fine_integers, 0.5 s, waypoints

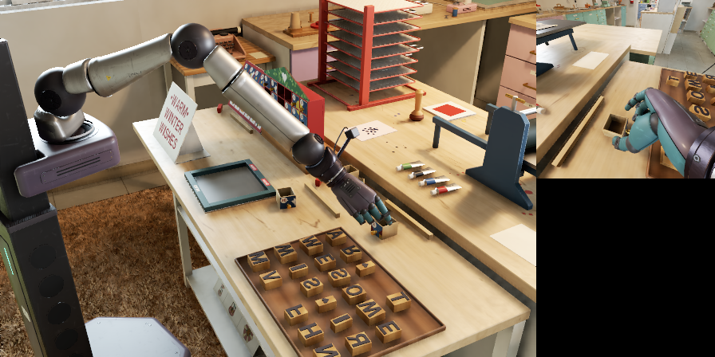R 536 -598 63, 56 -15 -82, -26 -97 0, 38, tips 15 10 124, 15 83 125, 6 44 74, -10 40 66, -21 39 60. Base. Camera -396 -1256 788, 58 66 -49, 74 -67 -3
53553,-59820,6318,28995,-3784,9222,3802,1471,1035,12442,1505,8294,12504,633,4380,7424,-954,4041,6607,-2134,3927,5985,0,0,0

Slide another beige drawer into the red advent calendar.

53853,-59755,3120,28991,-3781,9215,3824,1463,1012,12439,1508,8313,12504,633,4381,7434,-954,4040,6615,-2120,3944,5954,1,-6,0
